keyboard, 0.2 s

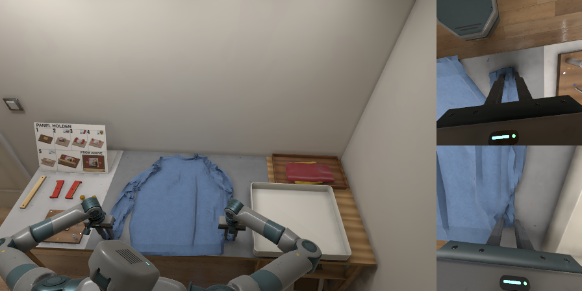R 79 1333 690, -3 100 0, 100 3 -5, 30. L -534 1335 695, 2 100 0, -100 2 5, 30. Base. Camera 1349, 1 70 71, 100 -2 0

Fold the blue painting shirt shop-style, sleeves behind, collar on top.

R> f2 L> x1
